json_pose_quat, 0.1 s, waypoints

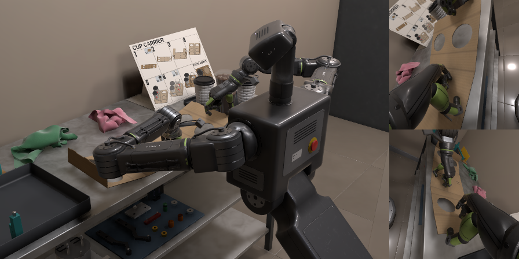R 411 -206 87, 7 7 -100, 49 86 9, 35, tips 15 12 111, 15 82 112, 6 44 74, -10 40 66, -21 39 59. L 425 12 -1, 1 0 -100, -66 75 0, 29, tips 16 -16 107, 16 -78 107, 6 -44 74, -10 -41 66, -21 -39 60. Base. Camera -650 1088 842, 61 -66 -44, -74 -67 0
{"right": {"position": [0.411, -0.206, 0.087], "rotation": [0.024, 0.256, 0.965, 0.042], "gripper": 0.035, "thumb": [0.015, 0.012, 0.111], "index": [0.015, 0.082, 0.112], "middle": [0.006, 0.044, 0.074], "ring": [-0.010, 0.040, 0.066], "little": [-0.021, 0.039, 0.059]}, "left": {"position": [0.425, 0.012, -0.001], "rotation": [0.004, -0.353, 0.936, 0.000], "gripper": 0.029, "thumb": [0.016, -0.016, 0.107], "index": [0.016, -0.078, 0.107], "middle": [0.006, -0.044, 0.074], "ring": [-0.010, -0.041, 0.066], "little": [-0.021, -0.039, 0.060]}, "base": [0.000, 0.000, 0.000]}

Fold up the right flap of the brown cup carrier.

{"right": {"position": [0.387, -0.227, 0.086], "rotation": [0.007, 0.062, 0.995, 0.080], "gripper": 0.037, "thumb": [0.015, 0.011, 0.111], "index": [0.016, 0.082, 0.112], "ring": [-0.010, 0.040, 0.064], "little": [-0.021, 0.039, 0.060]}, "left": {"position": [0.424, 0.013, -0.011], "rotation": [0.003, -0.353, 0.935, 0.001], "gripper": 0.032, "thumb": [0.017, -0.014, 0.107], "index": [0.016, -0.080, 0.108]}}
